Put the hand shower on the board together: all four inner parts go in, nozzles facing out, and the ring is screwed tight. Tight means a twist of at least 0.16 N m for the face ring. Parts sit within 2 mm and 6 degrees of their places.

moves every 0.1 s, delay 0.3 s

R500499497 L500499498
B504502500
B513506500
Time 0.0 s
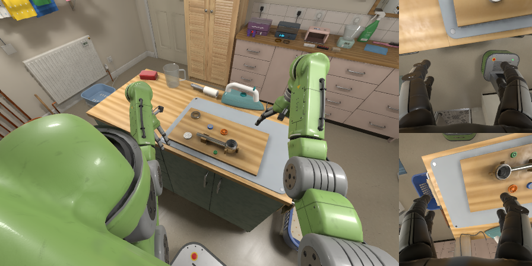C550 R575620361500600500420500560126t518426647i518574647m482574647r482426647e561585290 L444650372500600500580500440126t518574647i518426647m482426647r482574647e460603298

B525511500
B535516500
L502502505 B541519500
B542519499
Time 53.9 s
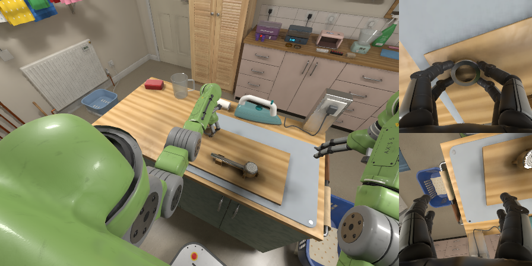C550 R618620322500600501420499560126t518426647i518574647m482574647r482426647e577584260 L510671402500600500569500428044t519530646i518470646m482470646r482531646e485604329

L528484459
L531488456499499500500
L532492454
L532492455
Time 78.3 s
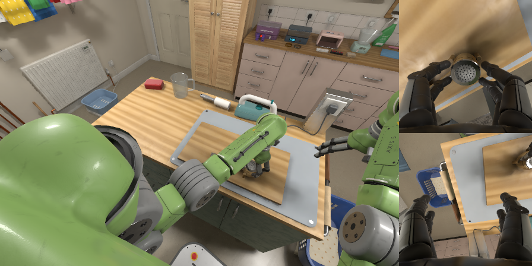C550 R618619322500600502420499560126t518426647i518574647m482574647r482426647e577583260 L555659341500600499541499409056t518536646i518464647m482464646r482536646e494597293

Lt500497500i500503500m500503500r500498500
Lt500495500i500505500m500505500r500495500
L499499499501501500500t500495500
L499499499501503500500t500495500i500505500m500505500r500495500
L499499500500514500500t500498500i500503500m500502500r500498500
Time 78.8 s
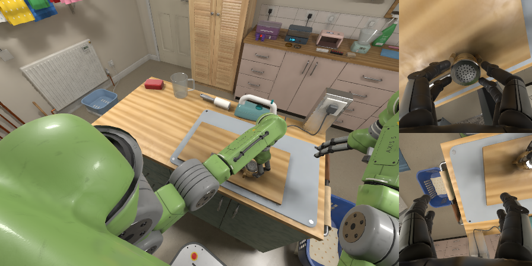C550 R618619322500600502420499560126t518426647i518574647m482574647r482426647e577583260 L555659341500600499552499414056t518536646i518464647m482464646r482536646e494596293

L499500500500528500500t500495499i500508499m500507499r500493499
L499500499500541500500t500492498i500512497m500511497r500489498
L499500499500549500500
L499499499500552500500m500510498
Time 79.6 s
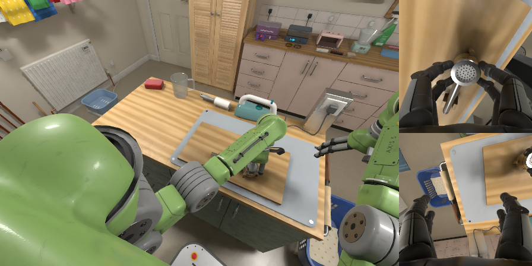C550 R618619322500600502420499560126t518426647i518574647m482574647r482426647e577583260 L555659341500600500479500402045t519531646i518470646m482470646r482530646e494600293

L499499499500553500500
L499499500500553500500
L499499500500553500500
L499499499500553500500
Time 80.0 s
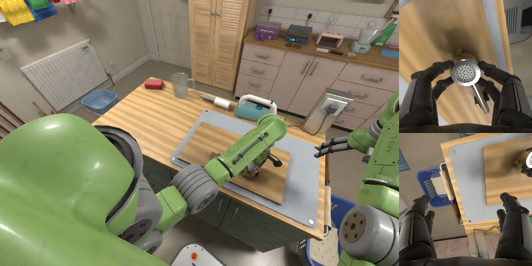C550 R618619322500600502420499560126t518426647i518574647m482574647r482426647e577583260 L555659341499600500416500446045t519531646i518470646m482470646r482530646e494603293

L499499499500553500500
L499499499500553500500
L499499499500553500500
L499499499500554500500
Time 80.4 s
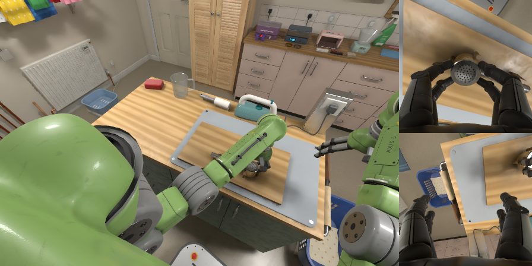C550 R618619322500600502420499560126t518426647i518574647m482574647r482426647e577583260 L555659341500600500402500520045t519531646i518470646m482470646r482530646e494606293

L500499499500554500500
L499499500500553500500
L499499500501553500500
L499499499501553500500
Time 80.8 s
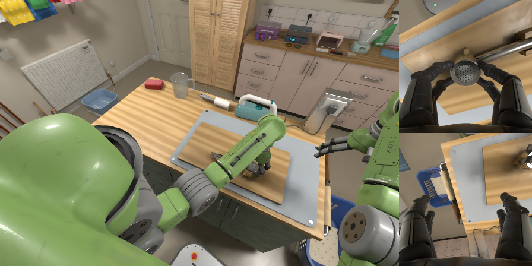C550 R618619322500600502420499560126t518426647i518574647m482574647r482426647e577583260 L555659340500600500445500583045t519531646i518470646m482470646r482530646e495610293

L499499499500553500500
L499499499500553500500
L499499499500552500500
L499499499500546500500
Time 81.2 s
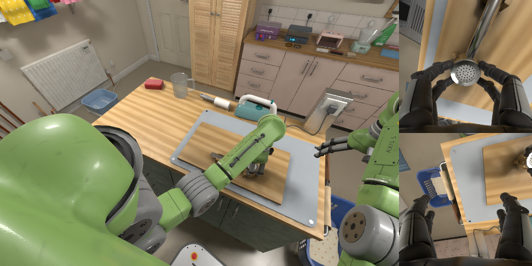C550 R618619322500600502420499560126t518426647i518574647m482574647r482426647e577583260 L555659341500600501519499598045t519531646i518470646m482470646r482530646e495614294

L499499499500537500500
L500499500500528500500
L500499500500522500500
L499499500500517499500
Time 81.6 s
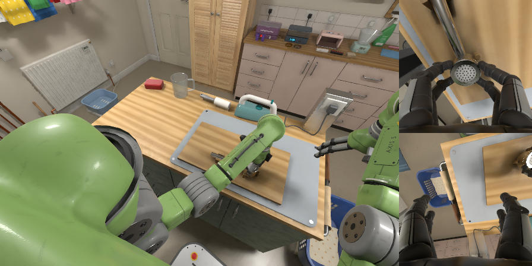C550 R618619322500600502420499560126t518426647i518574647m482574647r482426647e577583260 L555659340500600500580500560045t519530646i518470646m482470646r482530646e496617294

L499499500501514499500
hold
L500499499500504500500
hold
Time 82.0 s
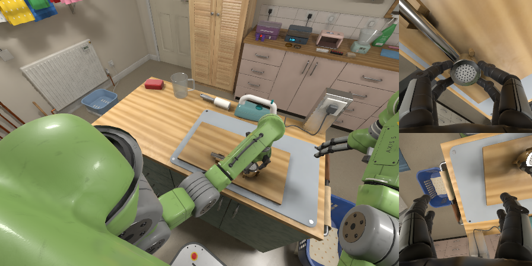C550 R618619322500600502420499560126t518426647i518574647m482574647r482426647e577583260 L555659341500600500595500530044t519529646i518469646m482470646r482530646e496618295

L500499500
Lt499496499i501509498m501507499r501492498
Lt500499500i500503500m500502500r500497500
L499499500500500500500t500501500i500499500m500499500r500501500
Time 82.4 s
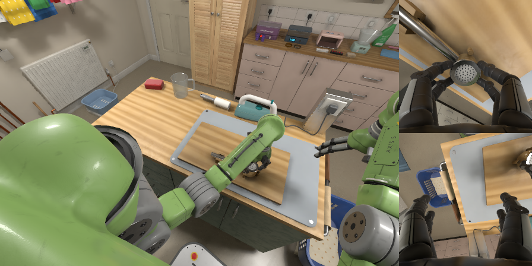C550 R618619322500600502420499560126t518426647i518574647m482574647r482426647e577583261 L555659341500600500597500524044t520529646i518469646m482470646r482530646e496618295

Lt500502500i500499500m500499500r500502500
Re501499501 L499498500500499500500t500502500i500498500m500498500r500502500e502504502
L499490499501496500500t500502500i500498500m500498500r500502500e504498502
L499479499501492500500t499506500i500495500m500495500r500505500
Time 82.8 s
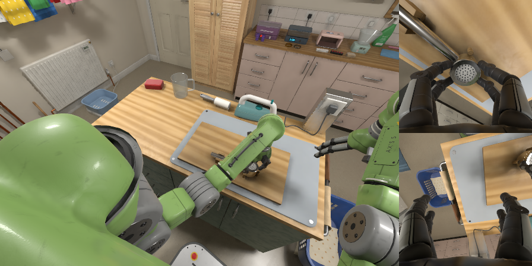C550 R618619322500600502420499560126t518426647i518574647m482574647r482426647e577583261 L555659341500600500597500524046t520530646i518468647m482469646r482531647e496618295

L498466495500487500500t499511500i500490500m500489500r500511500
L495460490500484500500t499516500i500485500m500484500r500516500
L491462484500482500500t499513500i500487500m500486500r500514500
L489472480499481501500
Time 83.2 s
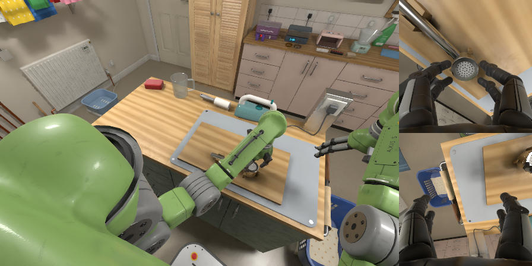C550 R618619322500600501420499560126t518426647i518574647m482574647r482426647e577582260 L555653340500600501595500533054t520535646i518464647m482465646r482534646e497616295

L490483482499483501500
L493491488499487501500
L496496493499493501500t500501500
hold
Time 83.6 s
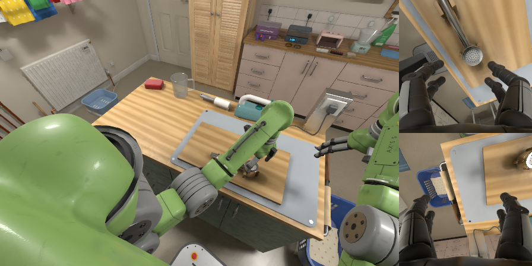C550 R618619322500600502420499560126t518426647i518574647m482574647r482426647e577582260 L552639334500600501583499556083t518549646i518451647m482450646r482549647e494605291

L499500499500500500500
hold
hold
hold
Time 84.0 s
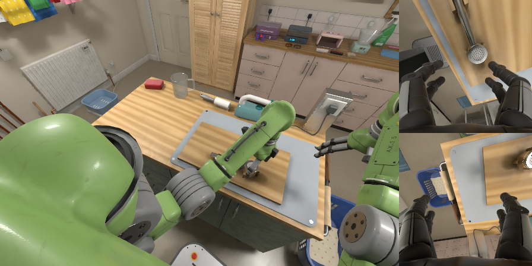C550 R618619322500600501420499560126t518426647i518574647m482574647r482426647e577582260 L550638332500600500578500563084t518550646i518450647m482450646r482550647e492602289

hold
hold
L499499499
hold
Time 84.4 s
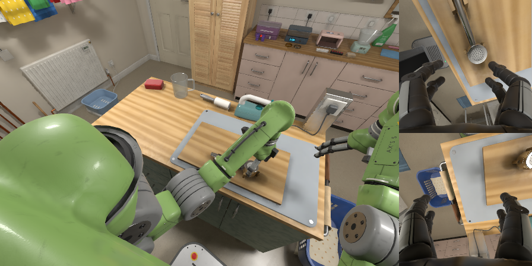C550 R618619322500600502420499560126t518426647i518574647m482574647r482426647e577582260 L550638332500600500578500563084t518550646i518450647m482450646r482550647e491602289

hold
hold
hold
hold
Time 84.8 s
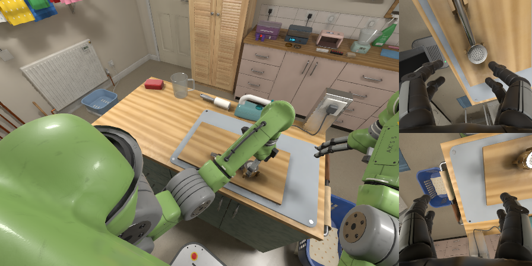C550 R618619322500600502420499560126t518426647i518574647m482574647r482426647e577582260 L550638332500600500578500563084t518550646i518450647m482450646r482550647e491602289

hold
hold
hold
hold
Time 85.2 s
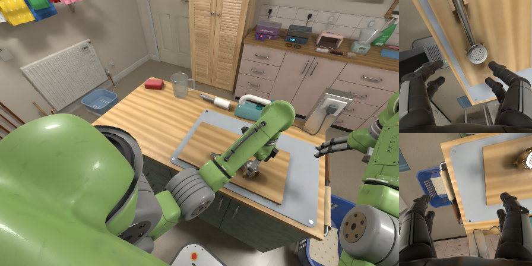C550 R618619322500600502420499560126t518426647i518574647m482574647r482426647e577582260 L550638332500600500578500563084t518550646i518450647m482450646r482550647e491602289

done
